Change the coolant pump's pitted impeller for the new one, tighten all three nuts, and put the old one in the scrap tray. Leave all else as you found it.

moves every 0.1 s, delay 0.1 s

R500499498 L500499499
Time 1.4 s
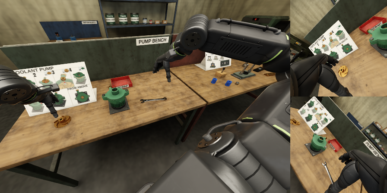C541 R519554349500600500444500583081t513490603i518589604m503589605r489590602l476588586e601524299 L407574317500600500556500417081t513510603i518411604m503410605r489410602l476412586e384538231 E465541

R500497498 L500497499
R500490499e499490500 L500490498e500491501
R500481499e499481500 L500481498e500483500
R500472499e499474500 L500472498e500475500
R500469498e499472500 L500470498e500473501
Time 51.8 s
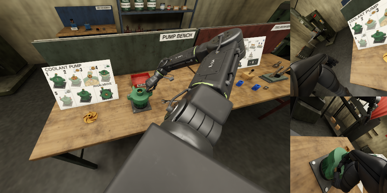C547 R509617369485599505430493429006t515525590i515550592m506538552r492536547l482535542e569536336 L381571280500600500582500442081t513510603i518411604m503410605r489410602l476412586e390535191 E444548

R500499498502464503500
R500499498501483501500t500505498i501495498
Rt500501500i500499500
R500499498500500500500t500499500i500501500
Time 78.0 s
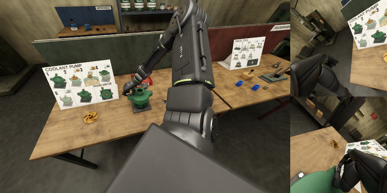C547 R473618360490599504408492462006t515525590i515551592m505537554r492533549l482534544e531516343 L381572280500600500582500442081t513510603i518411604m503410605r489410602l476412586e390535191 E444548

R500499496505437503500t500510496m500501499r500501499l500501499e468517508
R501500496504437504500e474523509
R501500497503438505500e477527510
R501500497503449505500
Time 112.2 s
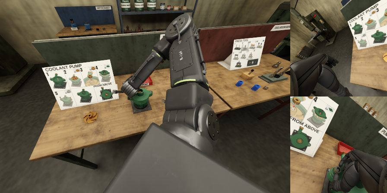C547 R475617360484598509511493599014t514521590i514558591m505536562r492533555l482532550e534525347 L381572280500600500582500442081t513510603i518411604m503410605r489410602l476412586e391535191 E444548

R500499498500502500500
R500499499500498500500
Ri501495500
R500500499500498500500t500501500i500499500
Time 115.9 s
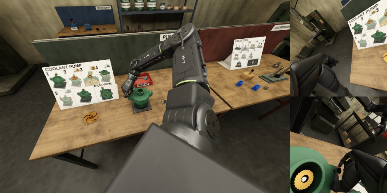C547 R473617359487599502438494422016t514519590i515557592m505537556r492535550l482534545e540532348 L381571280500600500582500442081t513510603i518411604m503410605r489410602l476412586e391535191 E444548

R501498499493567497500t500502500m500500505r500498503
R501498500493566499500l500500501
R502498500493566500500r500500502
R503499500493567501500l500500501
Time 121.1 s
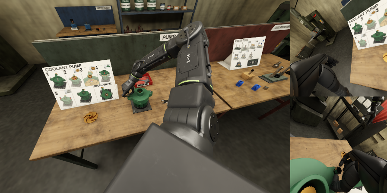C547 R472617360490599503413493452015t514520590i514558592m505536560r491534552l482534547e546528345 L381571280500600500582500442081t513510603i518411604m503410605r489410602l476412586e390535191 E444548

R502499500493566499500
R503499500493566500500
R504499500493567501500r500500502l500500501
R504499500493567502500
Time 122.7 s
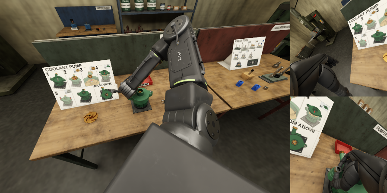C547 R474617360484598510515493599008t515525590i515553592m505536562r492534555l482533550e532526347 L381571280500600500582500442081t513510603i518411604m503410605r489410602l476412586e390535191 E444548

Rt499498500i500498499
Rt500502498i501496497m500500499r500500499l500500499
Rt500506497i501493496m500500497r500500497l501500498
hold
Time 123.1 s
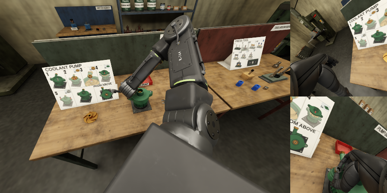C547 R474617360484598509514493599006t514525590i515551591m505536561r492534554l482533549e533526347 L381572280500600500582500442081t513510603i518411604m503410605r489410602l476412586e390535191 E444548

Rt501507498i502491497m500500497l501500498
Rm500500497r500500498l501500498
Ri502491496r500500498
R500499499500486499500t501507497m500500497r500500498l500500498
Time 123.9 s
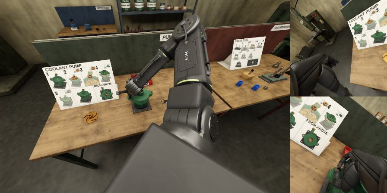C547 R474617360486599503474493596005t514526590i516550592m505536555r492534550l482533545e540526346 L381571280500600500582500442081t513510603i518411604m503410605r489410602l476412586e390535191 E444548

R498498499505434494500
R498498499506434495500m500501499r500501499l500501499
R498498498506434496500
R498499498507434497500
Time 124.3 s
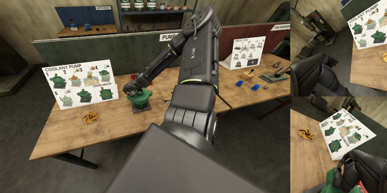C547 R473617360492600500414493550005t514526590i516550592m505537554r492534548l482534543e547520342 L381571280500600500582500442081t513510603i518411604m503410605r489410602l476412586e390535191 E444548

R499499497507434499500
R499499497507434500500t502508497m500501499r500501499l500501500
R499498496507434502500e492526512
R499498496507434503500
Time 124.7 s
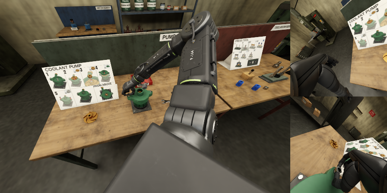C547 R473617360492600503404493474006t514525590i516550592m505538553r492535547l482535543e547523343 L381571280500600500582500442081t513510603i518411604m503410605r489410602l476412586e390535191 E444548

R500498496506435504500
R500498497505435505500
R500498497503435506500
R500499497501447506500
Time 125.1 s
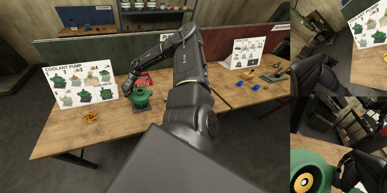C547 R473616359486599502450494414006t515525590i516550592m505538552r492535547l482535543e541531347 L381572280500600500582500442081t513510603i518411604m503410605r489410602l476412586e390535191 E444548

R500499497500467504500r499501500
Rt501504498i500496498
R500499498500497500500t499500500i500500501r500499500
Rt500499500i500501500r501499500
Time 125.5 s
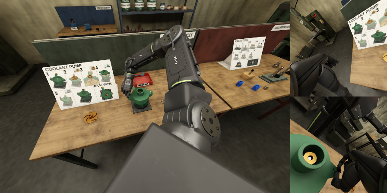C547 R473616359482598496486493401007t515525590i516551592m505538552r491536547l482535543e531533349 L381571280500600500582500442081t513510603i518411604m503410605r489410602l476412586e391535191 E444548

R500499498500503500500t499498500i500502500
R500499498500516499500t500497500i500502499
R500499499499536496500t500496500i500503500
R500499500498553495500t499495500i499506500m500499504r500499501l500499501
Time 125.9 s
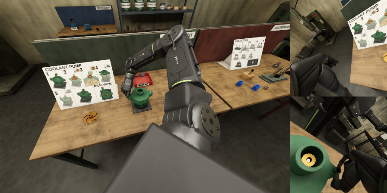C547 R473616359482598497476493403011t515522590i516553592m505538552r492535547l482535543e532533349 L381572280500600500582500442081t513510603i518411604m503410605r489410602l476412586e391535191 E444548

R501499500497563494500t499497500m500498506r499499505l501498503
R501499500495566495500t499500500i498504500m500499507l501497504
R501499499494567497500m500500506l500499504
R501499499493566498500m500500504r500500502
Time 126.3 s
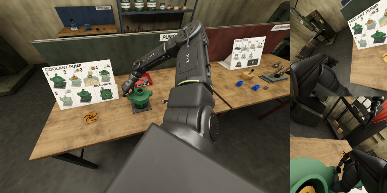C547 R472617360490599503418494443016t514519591i515558592m505537559r492534552l482533546e544530346 L381571280500600500582500442081t513510603i518411604m503410605r489410602l476412586e390535191 E444548

R502499499493566499500r500500502l500500502
R503499499493566500500
R504499499493567501500m500500501r500500502l500500501
R504499499494567502500r500500502l500500501
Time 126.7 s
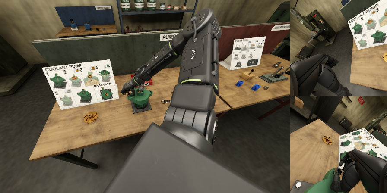C547 R472617360493600501402493518015t514520591i514559592m505536562r492534554l482533549e548522342 L381572280500600500582500442081t513510603i518411604m503410605r489410602l476412586e390535191 E444548

R504500499494567503500e489501504
R504501498495566505500e486511509
R504500497496566506500e480517512
R503500497498566506500e470518514
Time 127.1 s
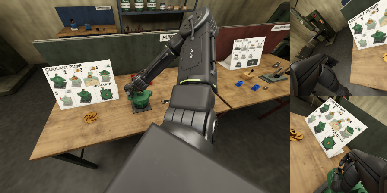C547 R473617361488599500444493583015t514520590i514559592m505536563r492534556l482533550e545521343 L381572280500600500582500442081t513510603i518411604m503410605r489410602l476412586e390535191 E444548

R503500496499566506500e457515513
R502500496500552505500e458510509
R500500496500530503500i500499500
Rt501505500i501495500
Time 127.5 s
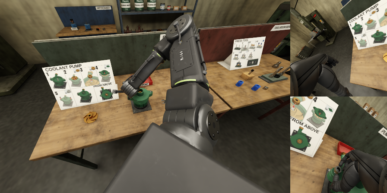C547 R475617360484598509511493599015t514520590i514559592m505536563r492534556l482533550e535526347 L381572280500600500582500442081t513510603i518411604m503410605r489410602l476412586e391535191 E444548

R500499498500502500500
R501499498500499500500i501494500
R501499499500498500500i500495500
R500500499500498500500t500501500i500494500
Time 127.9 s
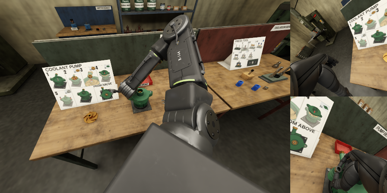C547 R474617360484598509515493599007t515525591i515553592m505536563r492534556l482533550e532526347 L381572280500600500582500442081t513510603i518411604m503410605r489410602l476412586e390535191 E444548

Rt500502500i500500499
Rt500499499i501497498
Rt500503498i501494497m500500498r500500498l501500499
Rt501506497i502491496m500500497l501500498
Ri502491495r500500497
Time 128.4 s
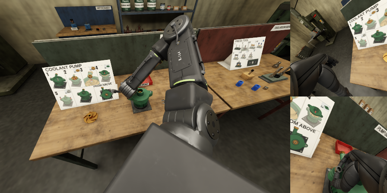C547 R474617360484598509514493599006t515525590i515552592m505537562r492534555l482533549e532526347 L381572280500600500582500442081t513510603i518411604m503410605r489410602l476412586e390535191 E444548

R501498498500495500500t501507498i502490496m500500497l501500498
R500497499500478499500m500500497r500500498l500500498
R499497500501460497500t500507497r500500498e537497494
R499497500501446496500i501491495m500500497r500500498l500500498e540492489
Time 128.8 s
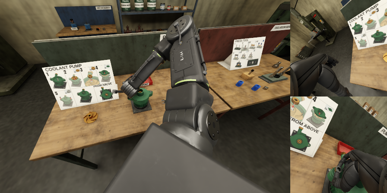C547 R474617360484598507501493600005t515526590i516550592m505537558r492534552l482533547e535526347 L381572280500600500582500442081t513510603i518411604m503410605r489410602l476412586e391535191 E444548

R499497500502441496500r500500498
R498497499503439496500e522484488
R498497499504440496500t502508497m500500498r500500498l500501498
R499497499504440497500
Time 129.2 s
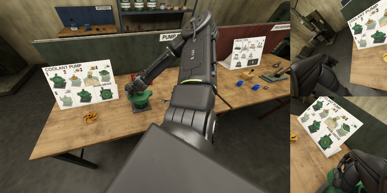C547 R473617360488599498431493572005t514525590i516550592m506537555r492533550l482533545e547522342 L381571280500600500582500442081t513510603i518411604m503410605r489410602l476412586e390535191 E444548

R499497499504440497500
R499497498504439498500i501492496m500501499r500501499l500501499
R499498498505439499500
R500499498504440500500
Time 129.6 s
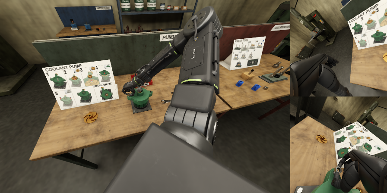C547 R473616360492600496402493517006t515525590i516550592m505537554r492534548l482534543e548521342 L381572280500600500582500442081t513510603i518411604m503410605r489410602l476412586e390535191 E444548

R500499498504440500500e486523512
R500499498504440501500t501508496m500500499r500501499
R500499498504440502500
R500499498503440503500
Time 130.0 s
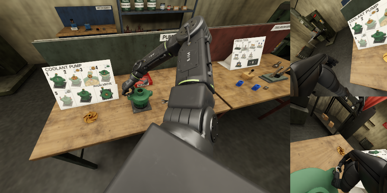C547 R473616360494600497415494449006t515525590i516550592m506538553r492535548l482535543e544526345 L381571280500600500582500442081t513510603i518411604m503410605r489410602l476412586e390535191 E444548

R500498497502444503500
R500495497501461502500
R500492497
R500490498
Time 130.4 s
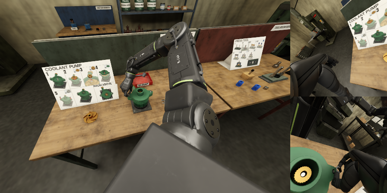C547 R473615359493600496457494410006t515526590i516550592m506538552r492535547l482535543e534531348 L381571280500600500582500442081t513510603i518411604m503410605r489410602l476412586e391535191 E444548

R500490498
hold
hold
hold
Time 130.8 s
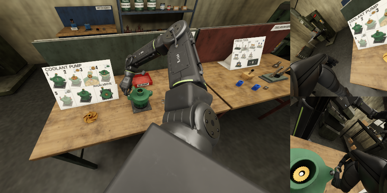C547 R473613359493600496459493409006t515526590i516550592m506538552r492535547l482535543e532530348 L381571280500600500582500442081t513510603i518411604m503410605r489410602l476412586e390535191 E444548

hold
hold
R502492498500503500500
R505486499500507500500
R514479504500514500500
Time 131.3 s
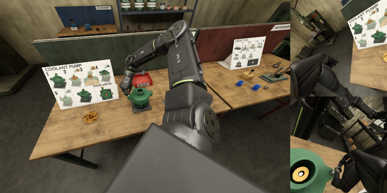C547 R473612359493600496459493409006t515526590i516550592m506538552r492535547l482535543e533529348 L381571280500600500582500442081t513510603i518411604m503410605r489410602l476412586e391535191 E444548

R526477511500521500500
R541482519499527500500
R553490525499529500500e554501484
R559498528499531499500e548499482
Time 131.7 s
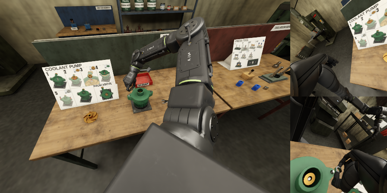C547 R480605363492600498440493420006t515526590i516550592m506538552r492535547l482535543e546527345 L381571280500600500582500442081t513510603i518411604m503410605r489410602l476412586e391535191 E444548

R561501528499531499500e538492481
R562501527499531499500
R563499527499531499500
R564499528499532498500
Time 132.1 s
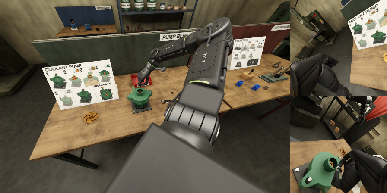C547 R499605373491600499416492447006t515526590i516550592m506538552r492535547l482535543e561526338 L381572280500600500582500442081t513510603i518411604m503410605r489410602l476412586e390535191 E444548

R566501528499532498500
R566504529499533498500
R563510529500534499500
R554525524500535499500
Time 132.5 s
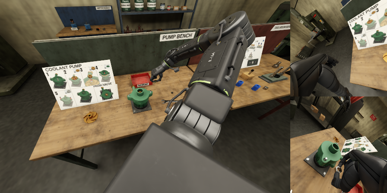C547 R521606382492600500402492481006t515526590i516550592m506538552r492535547l482535543e567522333 L381572280500600500582500442081t513510603i518411604m503410605r489410602l476412586e390535191 E444548

R543542518500536499500
R531556512500535499500
R523563508500534498500
R519566506500532498500
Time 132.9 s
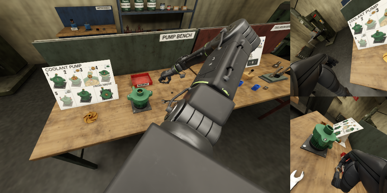C547 R536618390492600502403492522006t515526590i516550592m506538552r492535547l482535543e571527332 L381572280500600500582500442081t513510603i518411604m503410605r489410602l476412586e390535191 E444548

R517565505500530499500
R514556503500525499500
R510544502500519499500
R506531500500512498500
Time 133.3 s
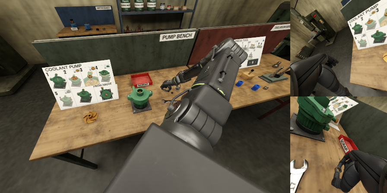C547 R541640392493600504416492554006t515526590i516550592m506538552r492535547l482535543e573540334 L381572280500600500582500442081t513510603i518411604m503410605r489410602l476412586e390535191 E444548

R503521499501507499500
R502511499501503499500
hold
hold
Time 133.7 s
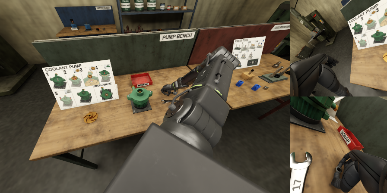C547 R543648392494600504423493563005t515526590i516550592m506538552r492535547l482535543e572546335 L381572280500600500582500442081t513510603i518411604m503410605r489410602l476412586e390535191 E444548

hold
hold
Rt500504499i500496498
R501501499500501500500t500500501i500499500
Rt500499500i500501500
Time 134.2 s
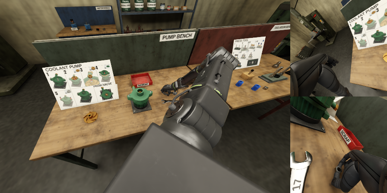C547 R543648393495600505423493563005t515526590i515550592m506538552r492535547l482535543e572547336 L381572280500600500582500442081t513510603i518411604m503410605r489410602l476412586e390535191 E444548

Rt500498500i500501500
Rt500497500i500502500
Rt500496500i500503500
R501500499t499493501i499508500m500499504r500499503l500500502
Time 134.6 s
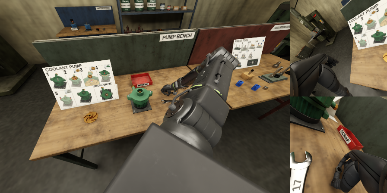C547 R543649393494600504423493564008t515524589i515552591m506538552r492535547l482535543e572547336 L381572280500600500582500442081t513510603i518411604m503410605r489410602l476412586e390535191 E444548

Rt499493502i499508500m500499505l500499503
Rt498493502i498508500m500500505r500498504l500498505
R501497499t499494502i500502500m500500505r500499505
R501491499t499495502i500499500m500500505l500500503
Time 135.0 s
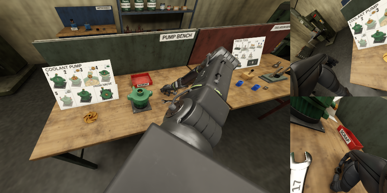C547 R543648393495600504423493564016t514520589i514560591m506537557r492534550l482534546e573546336 L381572280500600500582500442081t513510603i518411604m503410605r489410602l476412586e390535191 E444548

R500481498500502500500t499496502i500497500l501500501
R497468496500504500500t500501501r500501502l501500502
R493456494500507499500t501505500
R491445493500510499500m500500501
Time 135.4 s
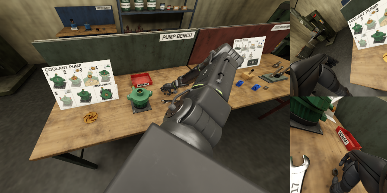C548 R543643392495600504424493565020t513515591i514559591m506537562r492533554l482533549e574542334 L381572280500600500582500442081t513510603i518411604m503410605r489410602l476412586e390535191 E444548

R489438493499511499500t501504499
R487435492499512500500
R482435490499513500500
R476438487499514500500
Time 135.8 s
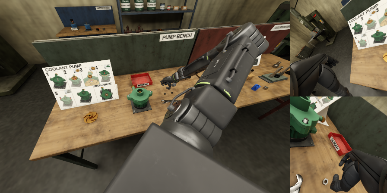C547 R539624391497600504433495574014t514520591i514558591m505537563r492534555l482533550e575525328 L381572280500600500582500442081t513510603i518411604m503410605r489410602l476412586e390535191 E444548

R468447482498514499500
R458461476498514499500
R451477472498514500500
R446489469498514500500e503506502
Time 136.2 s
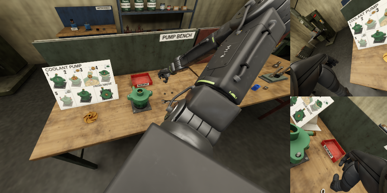C547 R529606386499600503447496584014t514521590i514558591m505537563r492534555l482533550e571509321 L381572280500600500582500442081t513510603i518411604m503410605r489410602l476412586e390535191 E444548

R445496467498513500500e501516512
R443497467499513500500e496521520
R442497467499512500500e492528527
R443497467499512499500
